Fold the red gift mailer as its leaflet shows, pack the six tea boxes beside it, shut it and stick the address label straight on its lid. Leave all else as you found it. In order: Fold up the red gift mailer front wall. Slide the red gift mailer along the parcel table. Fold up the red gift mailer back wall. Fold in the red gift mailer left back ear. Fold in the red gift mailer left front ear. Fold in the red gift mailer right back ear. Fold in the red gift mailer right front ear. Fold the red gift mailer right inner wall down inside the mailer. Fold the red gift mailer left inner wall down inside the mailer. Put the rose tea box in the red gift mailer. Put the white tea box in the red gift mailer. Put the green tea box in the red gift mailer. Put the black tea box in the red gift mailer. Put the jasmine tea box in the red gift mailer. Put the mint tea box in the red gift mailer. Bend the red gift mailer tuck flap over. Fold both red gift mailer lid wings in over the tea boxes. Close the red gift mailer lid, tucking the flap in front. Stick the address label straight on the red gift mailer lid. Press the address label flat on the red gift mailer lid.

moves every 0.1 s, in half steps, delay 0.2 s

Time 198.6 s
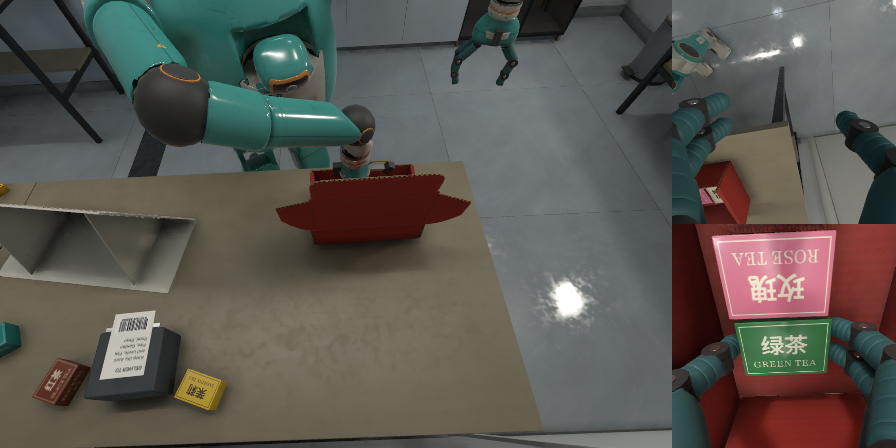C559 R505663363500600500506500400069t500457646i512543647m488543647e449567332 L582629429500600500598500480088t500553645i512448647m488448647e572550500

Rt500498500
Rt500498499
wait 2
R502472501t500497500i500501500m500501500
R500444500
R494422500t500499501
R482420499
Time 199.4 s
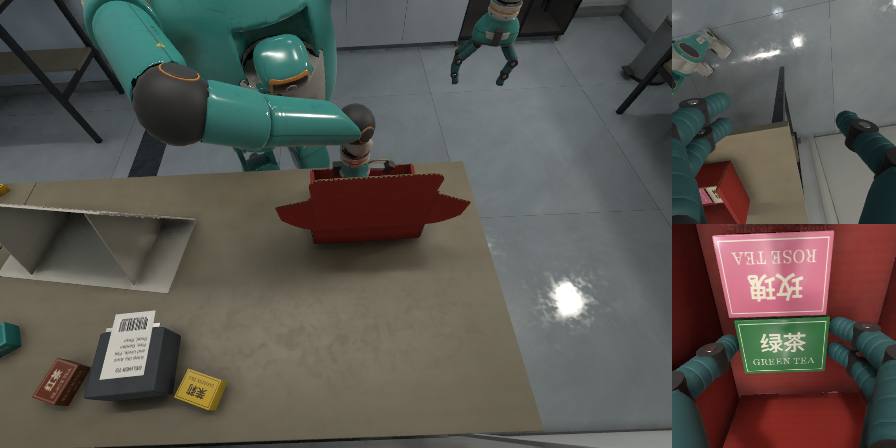C559 R505661363500600500506500400075t500453645i512545647m488545647e448565331 L582630429500600500598500480088t500553645i512448647m488448647e572550500

R457442499t500501500
R432472498t500501500
R422486498
R422488496e441474482
R425492488500502500500
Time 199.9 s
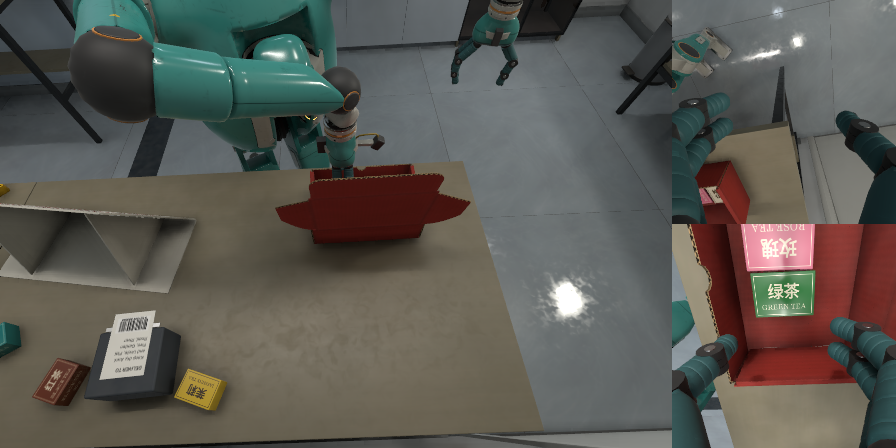C559 R496645363500600500506500400076t500452645i512546647m488546647e438554328 L582629429500600500598500480088t500553645i512448647m488448647e572550500

R428496476500504500500
R427498472501504502500
R425498471501504502500
R423498471499504502500e419488495
R425498469500504500500i500501500m500501500
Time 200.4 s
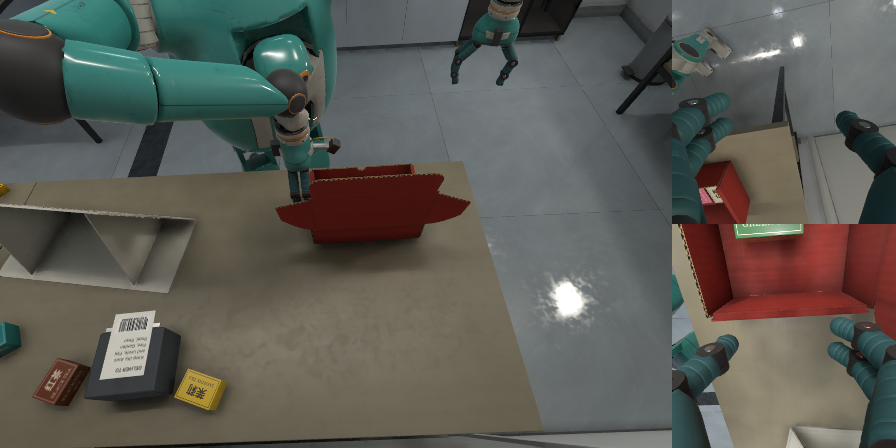C559 R475643359501600500504500400076t500453645i512546647m488546647e419549323 L582629429500600500598500480088t500553645i512448647m488448647e572550500

R432496461500506500500
R438500454499506502500t500499500i500502500m500502500
R441498449499506502500
R441498449500508500500t500498500e421496516
R441498449500508500500i500501500
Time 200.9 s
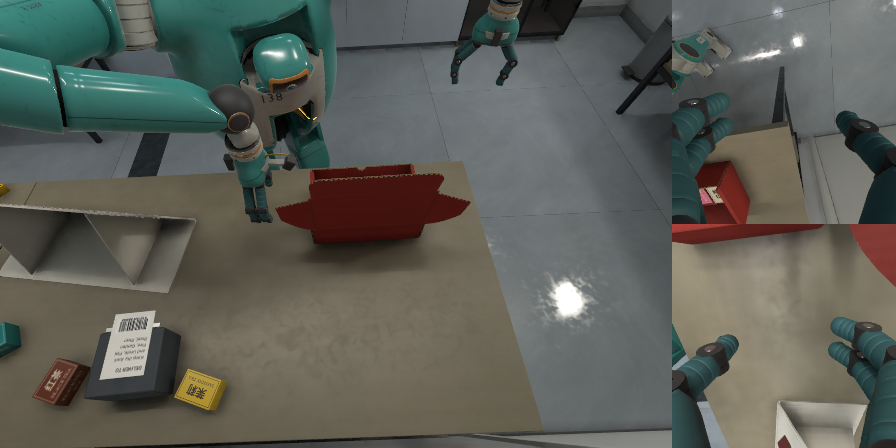C559 R456642349501600500499500400077t500453645i512546647m488546647e395548323 L581629429500600500598500480088t500553645i512448647m488448647e572550500

R444498448499506502500i500501500m500502500
R461498436499508502500
R481500424500508500500t500499500i500502500
R488500420500508500500
R490498421500508500500t500498500i500502500m500501500
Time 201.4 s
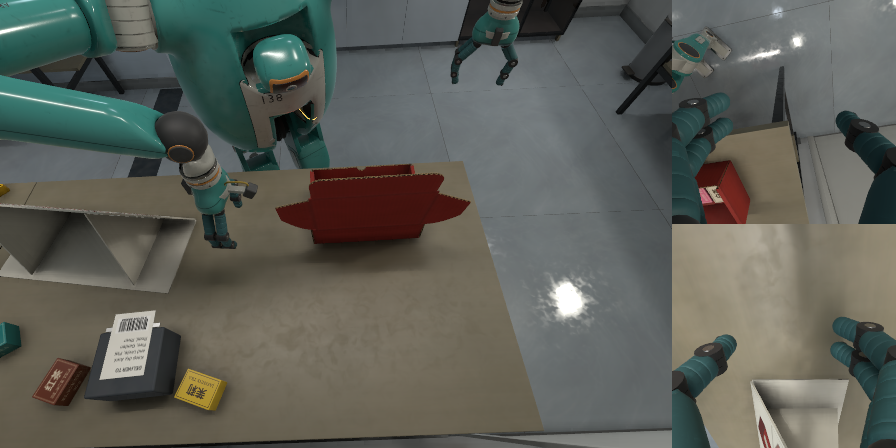C559 R442642336500600500493500400080t500451646i512548647m488548647e376548328 L581629429500600500598500480088t500553645i512448647m488448647e572550500

R490498421500508500500e500500500
R486500420498508501500m500501500
R474498420498508501500i500501500m500501500
R457496422500508500500t500499500
R449492422500508500500m500501500
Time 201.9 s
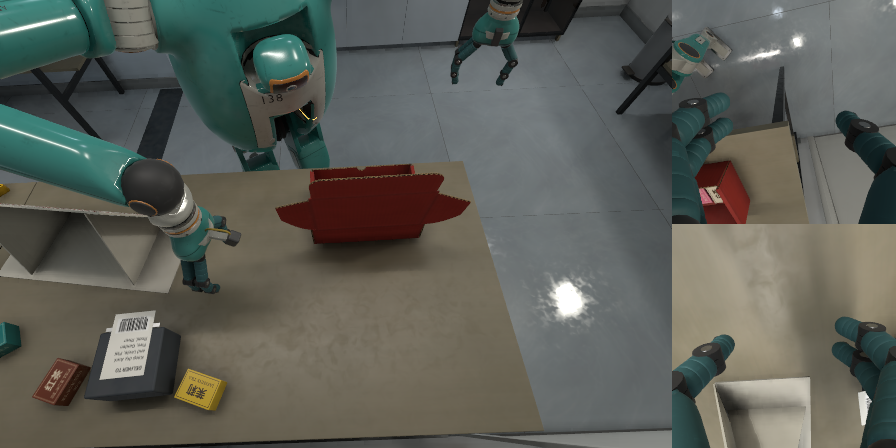C559 R438642311500600500485500401083t500449646i512550647m488549647e373549328 L581629429500600500598500480088t500553645i512448647m488448647e572550500

R449492422498508499500i500501500m500501500
R451492422498510499500
R449496426499508502500e498504499
R439498442500504500500
R426498459
